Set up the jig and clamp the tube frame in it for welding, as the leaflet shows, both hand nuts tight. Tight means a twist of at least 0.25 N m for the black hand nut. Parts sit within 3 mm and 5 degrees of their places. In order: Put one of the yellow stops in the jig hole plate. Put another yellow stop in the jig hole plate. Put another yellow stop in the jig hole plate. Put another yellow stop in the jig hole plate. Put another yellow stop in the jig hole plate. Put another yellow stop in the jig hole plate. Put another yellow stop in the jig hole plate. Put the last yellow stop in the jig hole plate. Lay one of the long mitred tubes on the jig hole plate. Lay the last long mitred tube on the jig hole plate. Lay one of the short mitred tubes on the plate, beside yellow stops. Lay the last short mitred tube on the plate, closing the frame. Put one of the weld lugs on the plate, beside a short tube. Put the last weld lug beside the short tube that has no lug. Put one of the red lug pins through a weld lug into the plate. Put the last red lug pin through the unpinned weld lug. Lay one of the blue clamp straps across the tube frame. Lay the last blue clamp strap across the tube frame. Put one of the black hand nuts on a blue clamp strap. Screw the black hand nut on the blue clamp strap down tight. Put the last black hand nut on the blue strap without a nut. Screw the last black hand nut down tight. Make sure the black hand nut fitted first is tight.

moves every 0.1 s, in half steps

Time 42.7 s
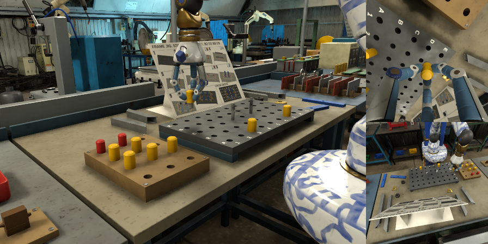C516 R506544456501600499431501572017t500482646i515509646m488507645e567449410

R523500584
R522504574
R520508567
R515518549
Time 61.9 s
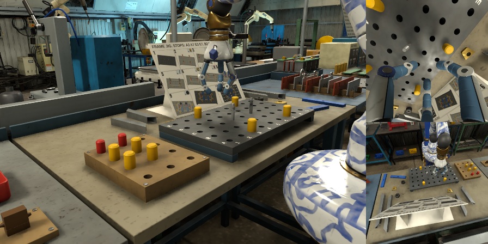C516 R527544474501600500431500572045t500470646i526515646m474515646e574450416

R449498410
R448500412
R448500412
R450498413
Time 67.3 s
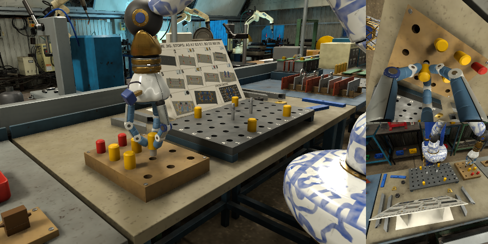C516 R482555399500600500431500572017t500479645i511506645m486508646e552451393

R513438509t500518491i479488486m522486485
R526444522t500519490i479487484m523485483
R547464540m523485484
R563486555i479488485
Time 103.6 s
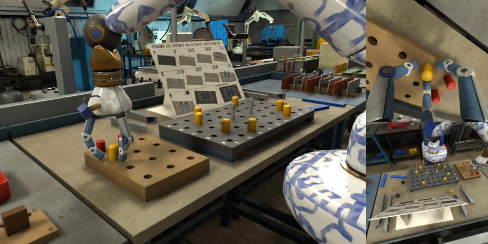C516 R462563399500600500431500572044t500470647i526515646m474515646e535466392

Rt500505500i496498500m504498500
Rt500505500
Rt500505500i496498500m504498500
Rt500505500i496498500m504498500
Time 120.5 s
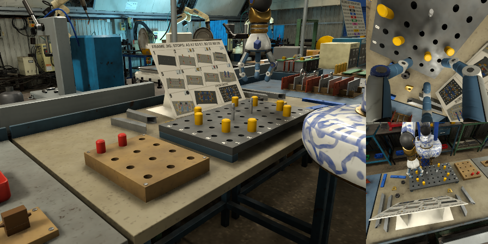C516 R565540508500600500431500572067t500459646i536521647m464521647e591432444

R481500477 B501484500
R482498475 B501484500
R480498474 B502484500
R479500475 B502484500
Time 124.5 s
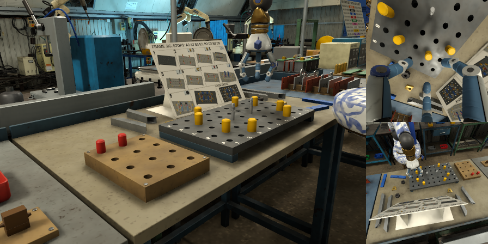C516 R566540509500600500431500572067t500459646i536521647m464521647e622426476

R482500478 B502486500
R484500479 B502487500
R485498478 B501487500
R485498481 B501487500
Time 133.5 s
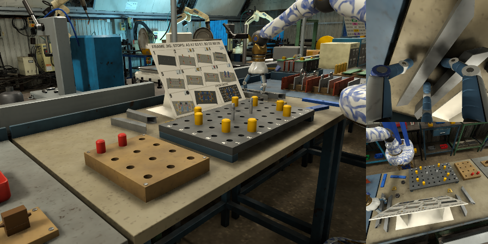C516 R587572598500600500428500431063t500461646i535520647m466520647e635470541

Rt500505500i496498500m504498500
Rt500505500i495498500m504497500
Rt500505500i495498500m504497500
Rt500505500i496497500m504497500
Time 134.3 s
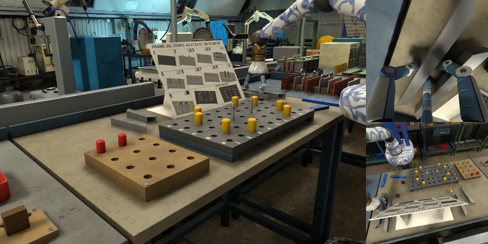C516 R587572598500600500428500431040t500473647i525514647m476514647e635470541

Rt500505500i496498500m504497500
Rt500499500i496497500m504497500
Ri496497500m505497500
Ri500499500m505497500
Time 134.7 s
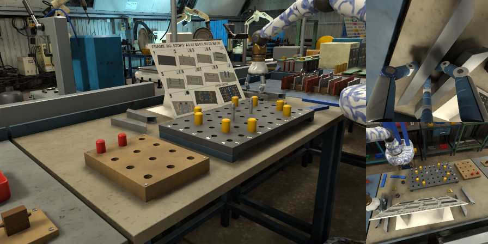C516 R587572598500600500428500431034t500472647i521512647m480512647e635470541

Ri501500500m505497500
Rm506496500
Rt500501500i498499500m502498499
Rt500510497i488493495m512492494
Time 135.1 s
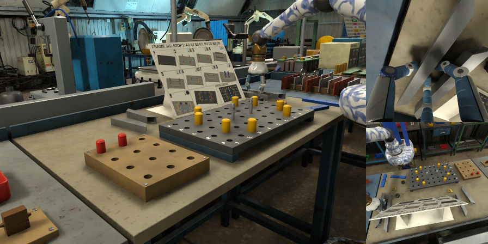C516 R587572598500600500428500431032t500472647i520512647m483511648e635470541

Rt500518492i478487488m521487486
Rt500524489i474484483m526483481
Rt500523488i482486487m518484485
Rt500524489i485486488m515485487
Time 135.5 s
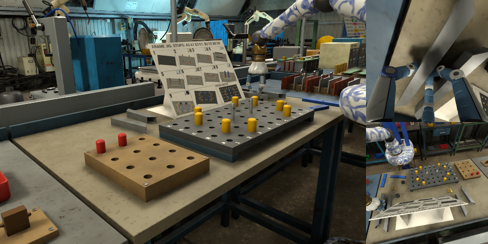C516 R587572598500600500428500431016t500474646i507509642m495509642e635470541

hold
hold
hold
R501496499
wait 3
R500490500
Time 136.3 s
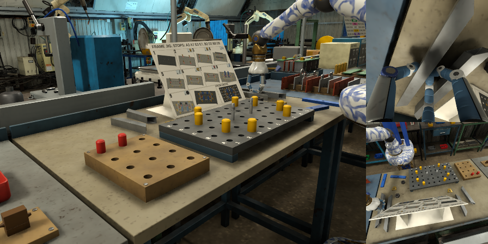C516 R587572598500600500428500431016t500474646i507510642m495510642e635470541

R500482500
R500472500
R500466500
R500456500
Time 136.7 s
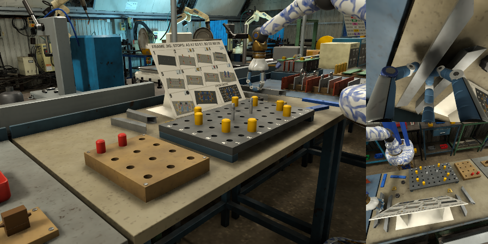C516 R587567598500600500428500431016t500474646i507510642m495510642e636468540

R500450500
R500442500
R500436494500502500500
R501434479500508500500
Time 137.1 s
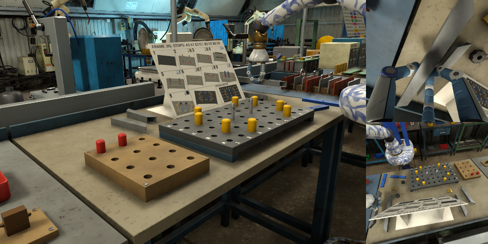C516 R587556598500600500427500431016t500474646i507510642m495510642e637462538

R504438460500516500500
R507454442499522499500
R511474432499526499500
R511486426499530499500
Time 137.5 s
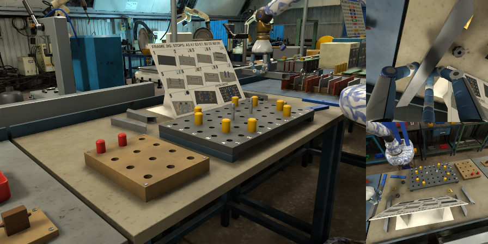C516 R588547587500600500418500442016t500474646i507510642m495510642e640449531

R511490426500530500500
R508492426500530500500
R507492425499530499500
R507492425499530499500
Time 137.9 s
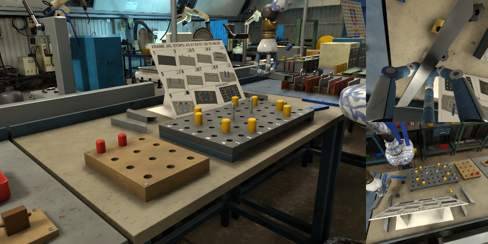C516 R590546572500600501408500462016t500474646i507510642m495510642e641439521

R507492425499528499500
R505492426499528499500
R504492428499530499500
R502492426499530499500
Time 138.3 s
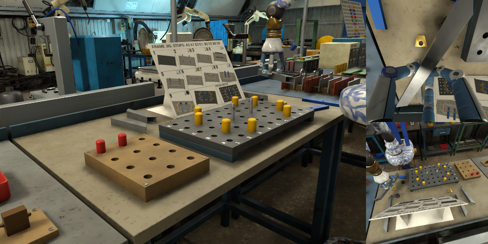C516 R592545557500600501402501482016t500474646i507510642m495510642e642431512

R501492425499530499500
R497494424499530501500
R494494424500528500500
R491494424499528499500
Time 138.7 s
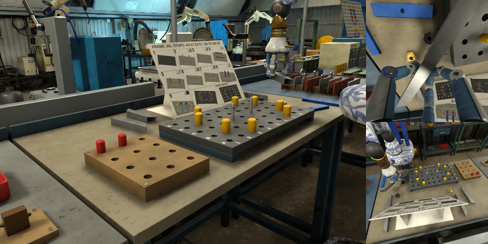C516 R592544541500600501400500504016t500474646i507510642m495510642e642426502

R487496423499530499500
R484496423500530500500
R481494423500528500500
R480494422497528500500i486486489m514484487
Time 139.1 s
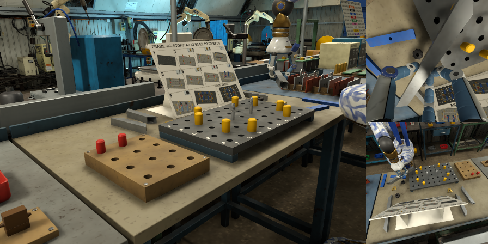C516 R588543524500600501403500525016t500474646i507510642m495510642e642424494

R477496422497528500500
R475498423500530500500
R474500422500530500500
R475500420500528500500
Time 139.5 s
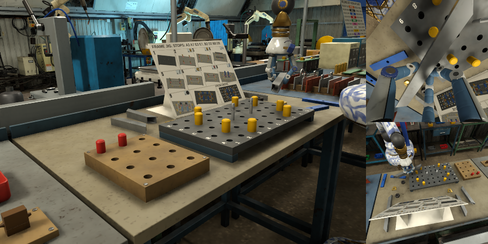C516 R583543508500600501411500545016t500474646i507509642m495509642e639423488

R475500420497528500500
R474498419497528500500
R474496419500526500500
R471496422500524500500
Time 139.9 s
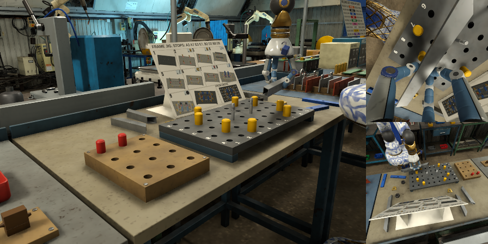C516 R578544491501600500421500561016t500474646i507509642m495509642e636423482

R467496424500522500500
R461498427499518501500
R459500430499512501500
R455498437
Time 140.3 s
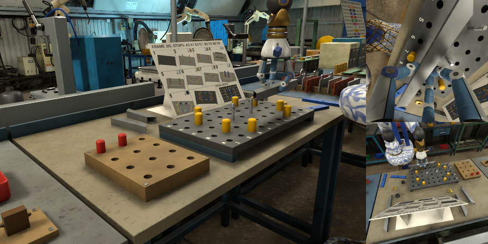C516 R570544475500600500430500571016t500474646i507509642m495509642e631425476

R455498445500502500500
R457500452
R461504459
R470512470
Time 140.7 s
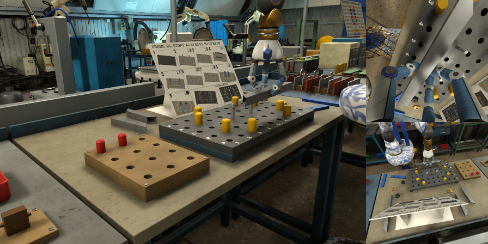C516 R561544465501600501431500572016t500474646i507509642m495509642e624429473

R478520477499500501500
R488524486
R494524495
R500520500
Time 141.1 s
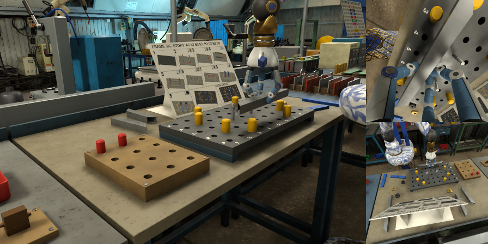C516 R558549462501600500431500572016t500474646i507509642m495509642e619433471

R500512500
R503504500
hold
R500498500
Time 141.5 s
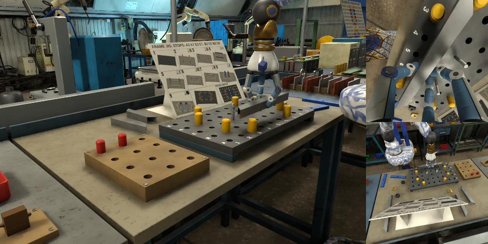C516 R558551462500600500431500572016t500474646i507509642m495509642e618433471

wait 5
R501498501m514483487
hold
hold
hold
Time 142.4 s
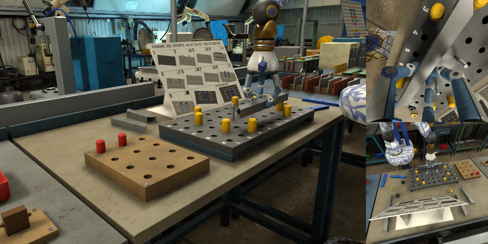C516 R558552462500600500431500572016t500474646i507509642m495509642e618433471

R503502500499500501500
R503506500
R503512500497502500500
R500518500497502500500
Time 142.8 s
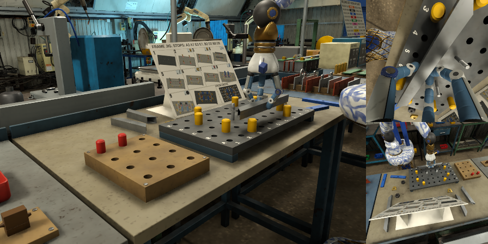C516 R558553462500600499431500572016t500474646i507509642m495509642e618434472

R500524500
R500524500
R500520500
R500516500
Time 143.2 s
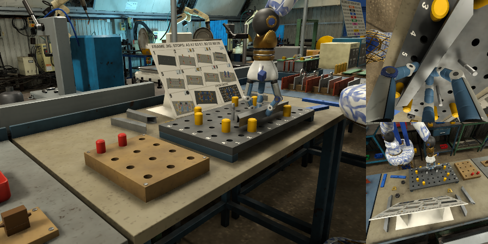C516 R558559461500600498431501573016t500474646i507509642m495509642e615436472

R501512501
R501508501
hold
hold
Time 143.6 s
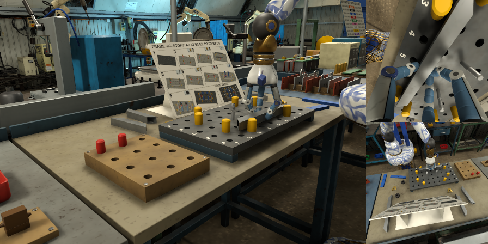C516 R558561462499600498431501573016t500474646i507509642m495509642e614437472

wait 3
R501498499
R503498497
R504500498
R503500500
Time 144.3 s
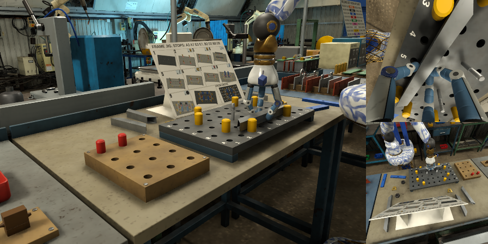C516 R559561461499600498431501573016t500474646i507509642m495509642e614437472

R503500500
R503498497
R503498497
R503500497
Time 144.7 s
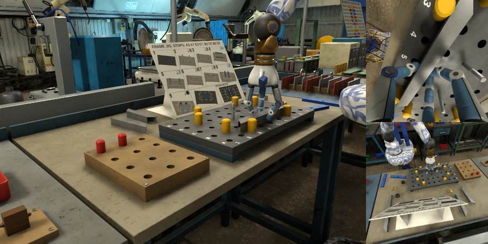C516 R559562461499600498431501573016t500475646i507509642m495509642e614437471

hold
R501502499
hold
hold
hold
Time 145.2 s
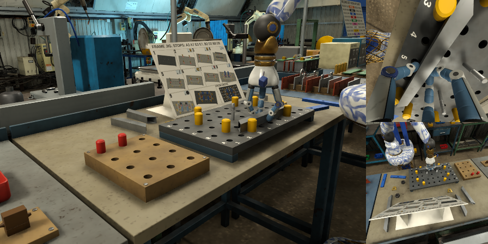C516 R559562461500600498431501573016t500475646i507509642m495509642e614437471

hold
hold
R500498500
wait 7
Rt500517493i490490493m511489492
Rt500505498i497497498m503496498
Rt500499500i501500500m499500500
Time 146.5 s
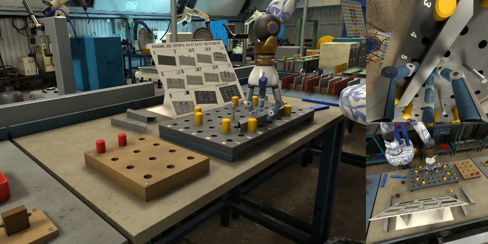C516 R559562461500600498431501573017t500474646i507510642m495510643e614437471

R500500500t500499500i501500500m499500500
Rt500499500i501500500m498500500
Rt500498500i502501500m498501500
Rt500494500i510504501m490503501
Rt500488500i521508503m477509503
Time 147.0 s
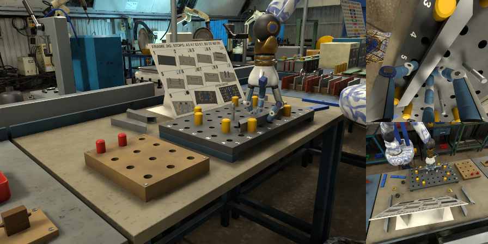C516 R559562461499600498431501573025t500470647i511512643m491512643e614437471

Rt500486500i524509503m473510503
Rt500491500m481507502
Rt500498500i509503501m491503501
Rt500502500
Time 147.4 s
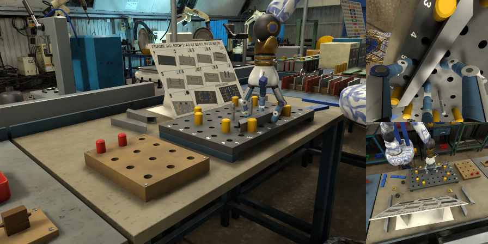C516 R559562461499600498431501573065t500457647i533520646m466521646e614437471

Rm499500500
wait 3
R500498500
R501490499
R503478500
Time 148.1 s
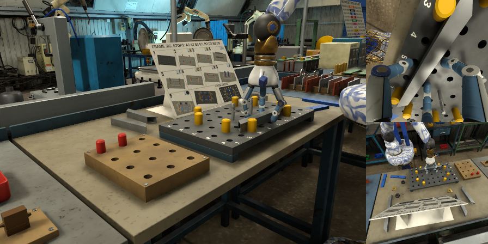C516 R559561461499600498431501573065t500459647i534520646m466521646e614437471

R500460500
R500446503500498500500
R506436508
R515434522500494500500
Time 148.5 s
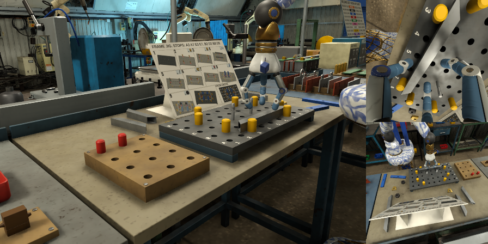C516 R559551461499600498431501572065t500459647i534520646m466521646e620432472

R535452548501490499500
R553474573501486499500
R562486587501482499500
R560492588501478499500
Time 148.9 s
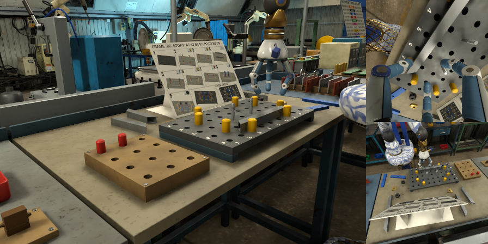C516 R569544475499600499424500565065t500459647i534520646m466521646e630425477

R555498591503474497500
R549502594503470497500
R541504592501466499500
R531502588501464499500
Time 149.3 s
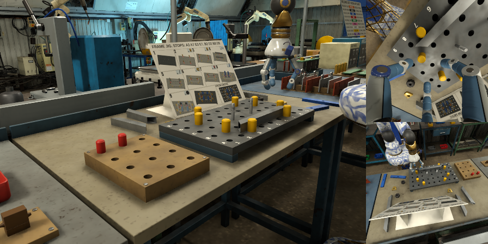C516 R579544494500600500412500547065t500459647i534520646m466521646e637423484

R525502585501464499500
R523504584501462499500
R523504584500462500500
R522504583500462500500
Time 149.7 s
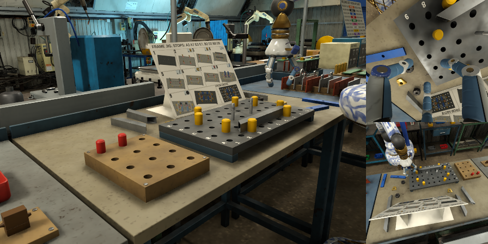C516 R584545512500600500402500522065t500459647i534520646m465521646e640423491

R522504583500462500500
R521504584501462499500
R525502585501462499500
R528502585501464501500
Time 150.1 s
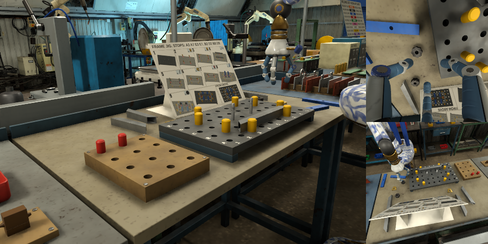C516 R588545529501600499400501495065t500459647i534520646m465521646e641426499

R528502585501464501500
R525504582500462500500
R523504584501462499500
R525504585503462500500
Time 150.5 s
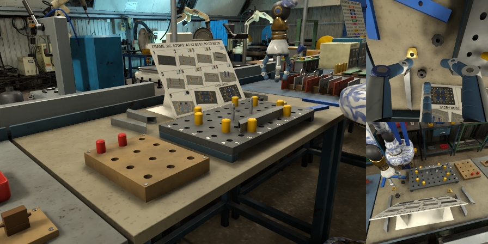C516 R594546547501600499405500468065t500459647i534520646m465521646e644429509

R522502585501462501500
R515504587501464501500
R501508593500466500500
R480514596500470500500
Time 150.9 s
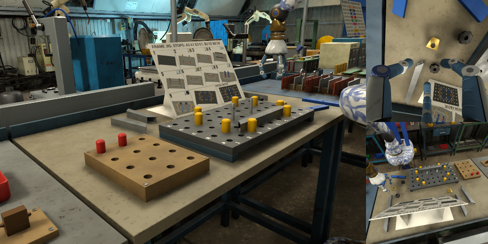C516 R596547566500600499417500444065t500459647i534520646m465521646e646435519

R456518590503478500500
R438520576503486500500
R429518565503492500500
R427516558501496501500
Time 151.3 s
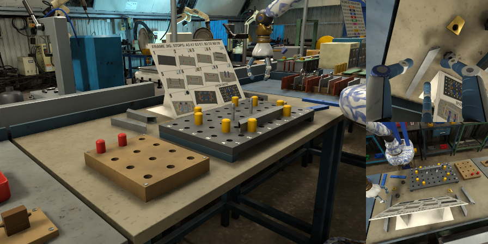C516 R585551583501600499425500434065t500459647i534520646m465521646e638450531

R433516550501498501500
R440518545503498503500
R449524538503498503500
R460528529501498501500
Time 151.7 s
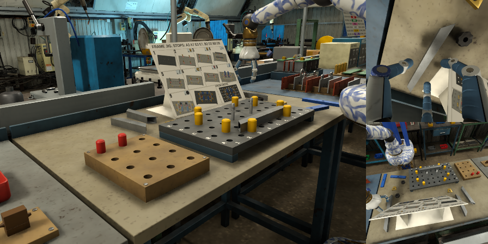C516 R573555593500600499426500433065t500459647i534520646m465521646e629467536

R477534514
R487534502
R494528497
R496518499
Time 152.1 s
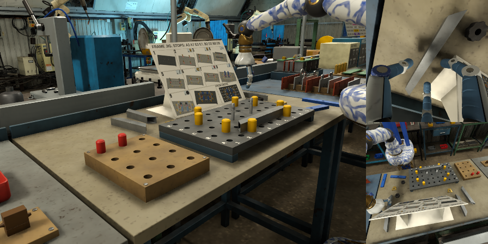C516 R570561594500600499426500433065t500459647i534520646m465521646e625475537

hold
hold
R500500500
hold
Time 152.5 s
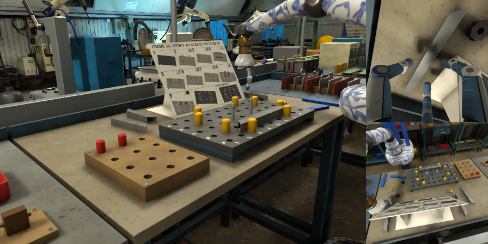C516 R570563594500600500426500433065t500459647i534520646m465521646e625475537

hold
hold
R499506499
R497514500
R497524503
